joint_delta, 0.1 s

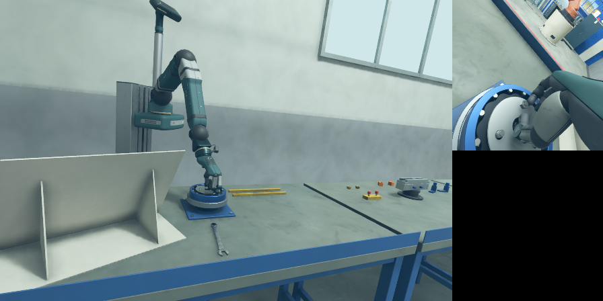R joints 46 57 97 -10 0, 492 -431 77, 0 0 -100, 69 -73 0, 10, tips 18 30 106, 18 66 108, 6 44 74. Torso joints 828. Base. Camera 678 -1280 404, -17 97 -18, 98 19 10

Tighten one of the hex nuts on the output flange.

R499520449531501499t501501500i500497499m500500500 B500500500
